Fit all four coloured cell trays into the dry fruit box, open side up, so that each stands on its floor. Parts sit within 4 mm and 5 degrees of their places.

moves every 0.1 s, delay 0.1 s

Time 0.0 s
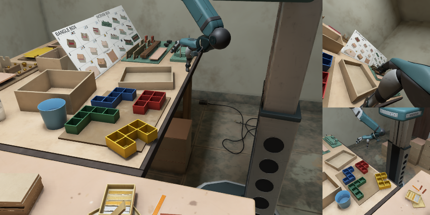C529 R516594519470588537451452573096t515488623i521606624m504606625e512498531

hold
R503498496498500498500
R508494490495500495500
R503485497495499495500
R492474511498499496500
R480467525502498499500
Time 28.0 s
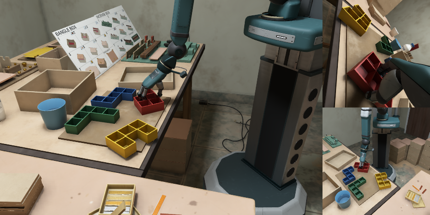C529 R484630499494598521408503460044t515517624i522576625m505576625e533491505

R501489500
R500478501
R498469506500501500500
R495466514500503500500
R490477530500507500500
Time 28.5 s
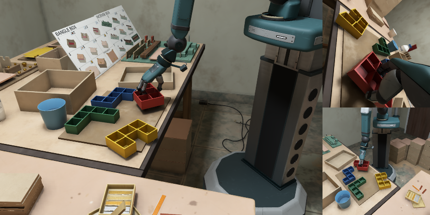C529 R484622500495598521408503460044t515517624i522576625m504576625e536484506

R486490545500510499500
R483498553500512499500
R482500556500512500500
R483500556500512500500
R482500556500511500500
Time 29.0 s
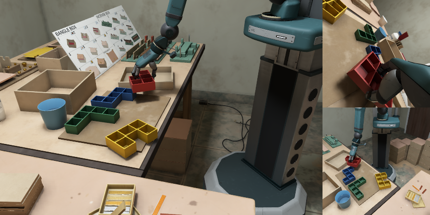C529 R476616523499598521403504478044t515517624i522576625m504576625e538481520

R482500556500510500500
R483501554500510500500
R485500548500509500500
R487500540500507500500
R491503529500505501500
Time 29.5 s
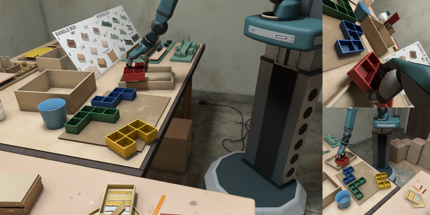C529 R467616551504598520400505497044t515517624i522576625m504576625e537486534

R495506518
R498504509
R499501503500500500500
hold
hold
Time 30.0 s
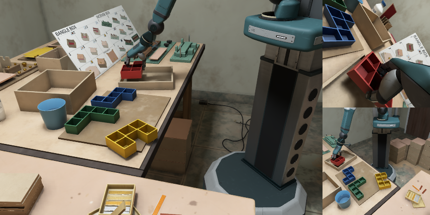C529 R464618560505598520400505502044t515517624i522576625m504576625e536490538

R500505499500501502500
R500510498
R500514498500501502500
R500516499
R500517500
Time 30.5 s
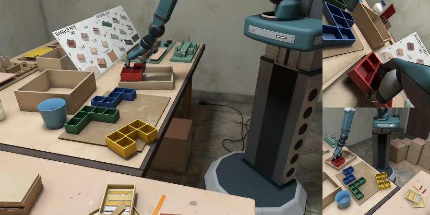C529 R464623559503598520400502503044t515517624i522576625m504576625e534495539

R500517499t505542485i498471491
R498512497499500500500
R497507495
R498504496
R499505498
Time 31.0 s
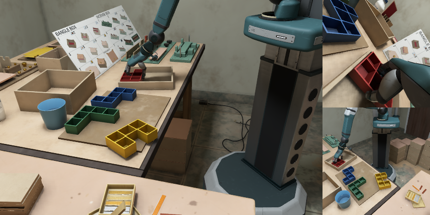C529 R463629558503598519400502504044t516517624i521576625m504576625e532500539

hold
R500501500
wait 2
Rt502523495i500485497m501492498
Rt500499500i500499500m500499500
Rt500498500i500502500m500502500
Rt500496500i500504500m500504500
Rt500490500i500510500m500511500
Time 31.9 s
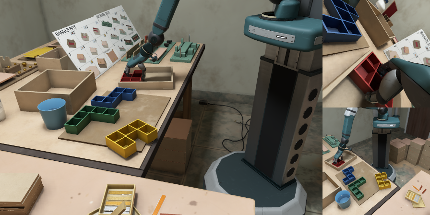C529 R463630558503598519400502503048t515514624i521577625m504577625e532501538

Rt500488500i500514500m500514500
R500500500t500493500i500508500m500507500
Rt500499500i500502500
R500495500
R500487500
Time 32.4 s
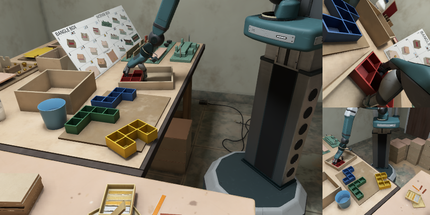C529 R463631558503598519400502504070t515504624i521589626m504589625e532501538

R500479500t500501500
R500474500
R500474500
R500479500
R500487500
